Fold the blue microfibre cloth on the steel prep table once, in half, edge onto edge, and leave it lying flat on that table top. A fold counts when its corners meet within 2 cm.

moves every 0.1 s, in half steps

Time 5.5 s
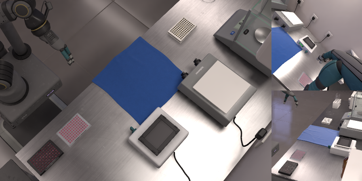C568 R436769396502600500575499434081t513490603i518589604m503589605e345750395

R501500498t500501500
R508504498501500498500t500506501i500494501m500494500
R524512498502500497500t500511501i500489501m500488500
R539520497505500496500t500508501i500489501m500488500
R550524497506500494500t500506500i500496500m500495500
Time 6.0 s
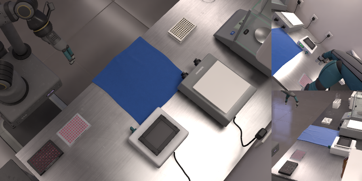C568 R438770396503600500575498434072t513497604i518581606m503582605e346749396

R559528498507500492500t500501500
R567530500506500490500t500513501i500493501m500497500
R573534498508500491500t500502500i500498500m500498500
R578536497509500489500t500511500i500494500m500496500
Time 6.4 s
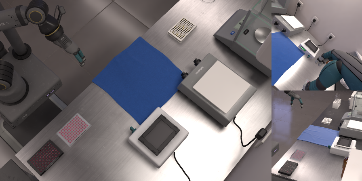C568 R449776396507600504575498434057t513506605i518575606m503577605e352748396

R583538497509502489500t501520497i500488499m500493499
R583540500507502488500t500496500i500502500m500501500
R587542502508500486500t500491500m500502500
R589544503508500486500
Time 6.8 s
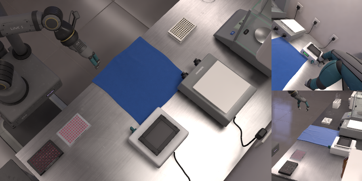C568 R462782397512599508574496433052t513509605i518573606m503575605e361747396

R591544502510500487500i500503499
R590544501510500487500
R591544500510500487500
R589542499508500486500
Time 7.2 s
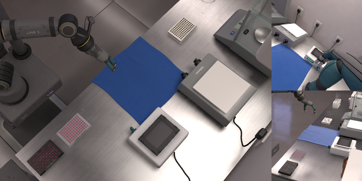C568 R477789398519597513574495433061t513503605i518576605m503576605e371747396

R584542498507500488500
R582540499507500488500
R574536499509500489500
R570534499509500489500
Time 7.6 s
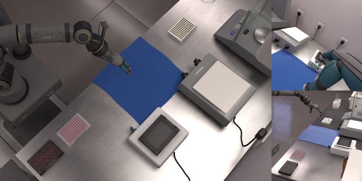C568 R490795398524595517573493432061t513502605i518576605m503576605e382748396

R561530499508500491500
R554526499505502491500
R540518498
R524510498503500495500
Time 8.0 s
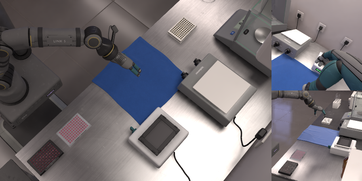C568 R500800399528594520573493432061t513502605i518576605m503576605e389751396

hold
R502500497501500498500
hold
hold
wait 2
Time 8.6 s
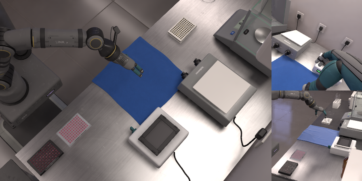C568 R501800399530593521573492432061t513502605i518576605m503576605e390751396

hold
R498498496
hold
hold
R499498497
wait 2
R502500497
R513510494
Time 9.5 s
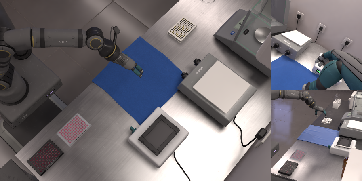C568 R501800399530593521573492432061t513502605i518576605m503576605e390751396

R527522490
R542536488
R551548484
R559558481
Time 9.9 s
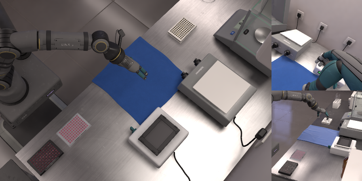C568 R507805397529593521573492432061t513502605i518576605m503576605e395754396

R565568480
R568574479502498501500
R569576480
R565580480
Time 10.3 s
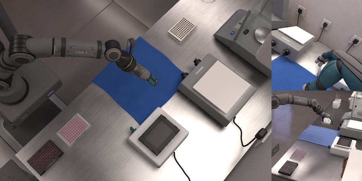C568 R517816395528594521573493432061t513502605i518576605m503576605e407761395

R559584481
R552584482
R547584483
R539580485
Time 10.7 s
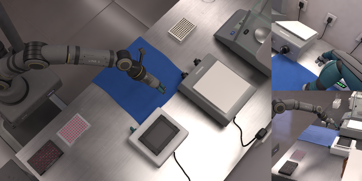C568 R526829392528594522573494432061t513502605i518576605m503576605e416770394

R534576485
R526568487500500500500
R519558491
R511540493
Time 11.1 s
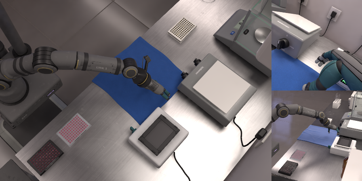C568 R531839390528594522573494432061t513502605i518576605m503576605e422778394

hold
hold
hold
hold
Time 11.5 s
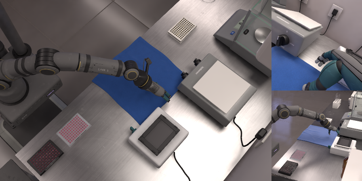C568 R532843390528594522573494432061t513502605i518576605m503576605e423780394

hold
R499504497
R499506497
R499510497
R498510499
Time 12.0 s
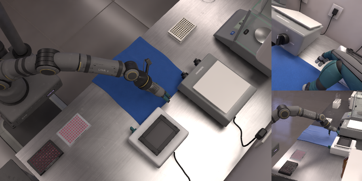C568 R532845390528594522573494432061t513502605i518576605m503576605e423780394

R498512499
R498512499
R499512497
R499510497
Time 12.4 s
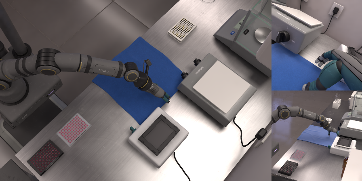C568 R532846390528594522573494432061t513502605i518576605m503576605e423781394

R499510497
R499510497
R499510497
R498510499
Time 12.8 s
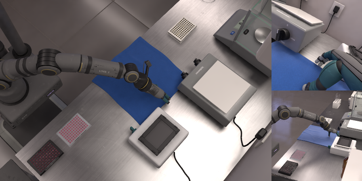C568 R532848390528594522573494432061t513502605i518576605m503576605e424781394

R498512499
R498512499
R498512499
R498498499
hold
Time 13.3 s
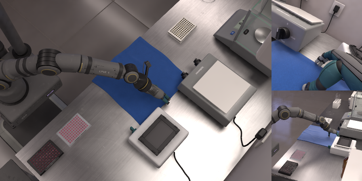C568 R532849390528593522573494432061t514503605i518576605m504577605e424782394

Rt499499499
hold
hold
Rt499499500
R498500499
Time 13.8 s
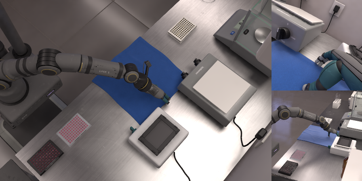C568 R532849390528594522573494432062t513502604i518576605m504577605e424782394

R498502499
R498504499t499500500
hold
R498504499
R498506499
hold
hold
Rt498499500m499499501
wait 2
Rt499504500i500496500m500495500
R497506501t500514500i500491500
R496506502t502531496i499480499m500490499
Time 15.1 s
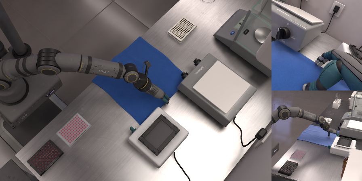C568 R532849390528593522573493432056t513505604i518573605m504575605e424781394

R496506502t503543488i499472495m500485497
R496506502t502533490m500485498
Rt501515495i500487497m500487499
Rt499499502i500496500
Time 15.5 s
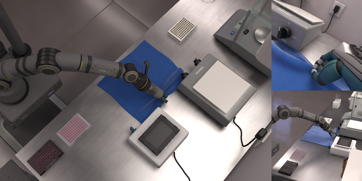C568 R531850390528593521573493432006t515538598i517552603m504561603e424781395

Rt499493504i500499501m500497501
Rt498493504m500498501
Rt498493503i500500501
R498504499t499494502i501501501
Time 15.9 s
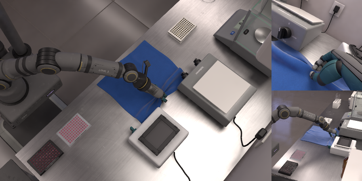C568 R531849390528593521573493432010t514532602i517551604m504557604e424781395

Rt499495501i501502501m499499501
R496504500t499492502i501506501m499503502
R495504501t499486502i500512501m499508502
R494504503t499483501i500514500m500511501
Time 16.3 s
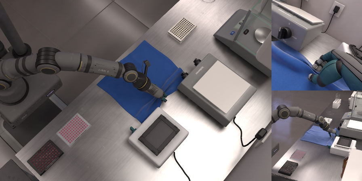C568 R531849391529593521573493432017t513527604i518555605m504557604e423780395

Rt499485500i500511500m500511501
R496506500t499487500m500510501
Rt499490500m500507501
hold
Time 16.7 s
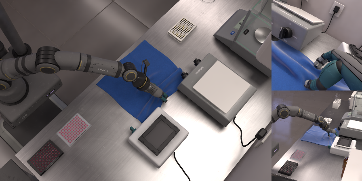C568 R530849391528593521573493432045t513510604i518567605m504568605e423780395

R498506499
hold
Rt499503500i500498500m499501500
Rt500515499i499491499m500496500
R497506501t502531494i499482497m500490499
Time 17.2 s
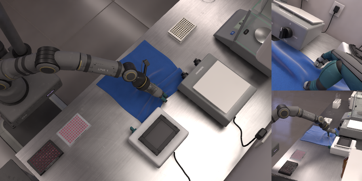C568 R530849391528593522573493432045t513510604i518565605m504570605e423780395

R496506500t504543485i499474492m500484496
R494506503t504537484i500476492m500483496
Rt501518492i500486495m500488498
Rt500507498i500491498m500494501
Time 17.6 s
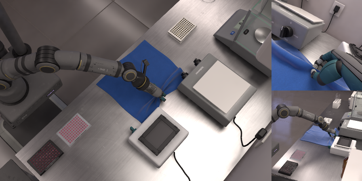C568 R530850392528594521573493432004t516537599i518551603m504556602e423779396

R497502501t499502500i499494499m500497501
Rt498498502i499496500m500498501
Rt498496502i499498500
Rt498495502i500499500m499499501
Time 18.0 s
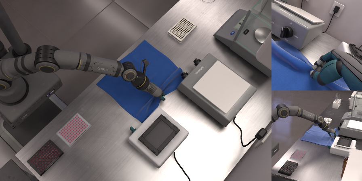C568 R530849392528593521573493432005t515534602i517550604m504553604e423779396

Rt498495502
Rt499495502i500500501
Rt499496502i500501501m500501501
Rt499496501
Rm500500501
hold
Rt500504499i500497499m500498500
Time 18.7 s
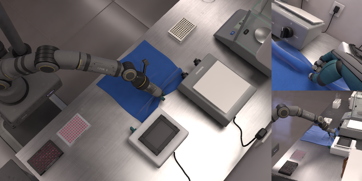C568 R530849392528593521573493432011t514528604i518550605m504553604e423779396

Rt501517494i499488496m500494499
Rt503530484i499479490m500489496
Rt505534479i499477487m500488495
R498504499t505533479i499478487m500489495
hold
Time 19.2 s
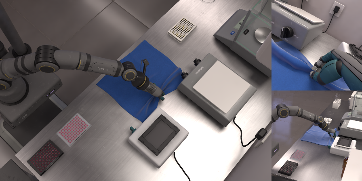C568 R530849392528593521573493433001t514534602i517546604m503549603e423779396

Rt505533479i499477488m501489496
Ri499477487
Rt505533478i498476487m502488495
R498506499t505534478m501488495
Ri499475486
Rt505535477m500488494
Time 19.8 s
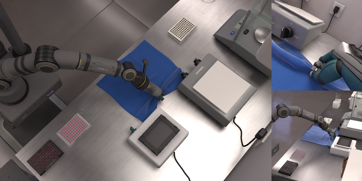C568 R529849392529593521573493433001t514533603i518546604m502548604e422779396

Ri498475486m502488494
hold
hold
Rt505536477m500488494
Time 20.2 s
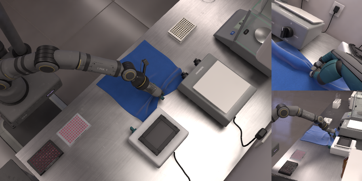C568 R529849392528593521573493432001t514533603i518545604m505547604e422779396

hold
Ri498475485
Rm502488494
R499506497t505536476
Ri498474485
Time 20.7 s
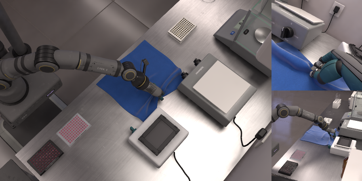C568 R529849392528593521573493433000t514534603i518546605m502546603e422779396

R500498500500500500500m502488495
R497496501
R496492502497502501500
R493484505495502501500t505537476m502488494
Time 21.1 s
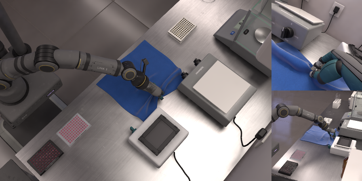C568 R529849392528594521573493432000t514533603i518545605m502546604e422779396

R490476508492502502500i498474484
R489468510491502504500
R488466512491502504500m500487493
R488464512488502505500
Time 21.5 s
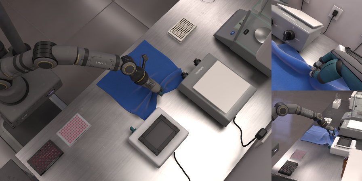C568 R528844394527595516573491432000t515533603i518545605m506546604e421776399

R486464513488502505500t505538475
R485462514488500505500
R482464515488502505500t504538475
R480466518488502505500
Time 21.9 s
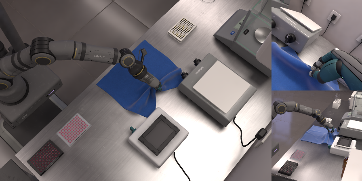C568 R525839396525597509572488432000t515533604i518545605m507546605e419774401

R478468517486502504500
R477468519486500504500i497473484
R478470517488502505500
R480472518489502503500
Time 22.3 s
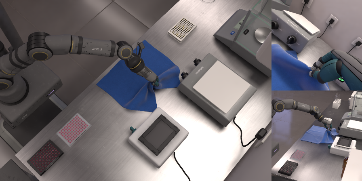C568 R522834398523597502572485432000t515533604i518545605m507546605e416771405

R481478517491502504500
R482480515491500504500
R484482512
R489488507495500501500
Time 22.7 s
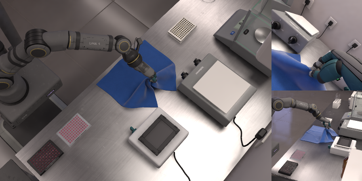C568 R519831401521598497572483433000t515533604i518545605m507546605e414769407

R494492503
hold
hold
hold
R494500503
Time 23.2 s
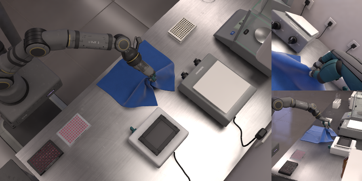C568 R519830401521598496572482433000t515533604i518545605m507546605e414769407

R489500507
R483502513
R478502517
R473504522
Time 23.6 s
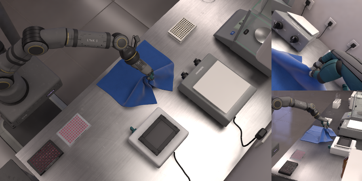C568 R517831403521598496572482433000t515533604i518545605m507546605e412768408

R471506525
R470508524
R469510526
R469512526
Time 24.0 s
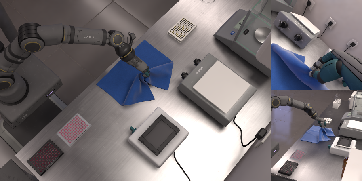C568 R511832408521598496572482433000t515533604i518545605m507546605e409765410

R470516527
R469520526
R469522526
R470524524
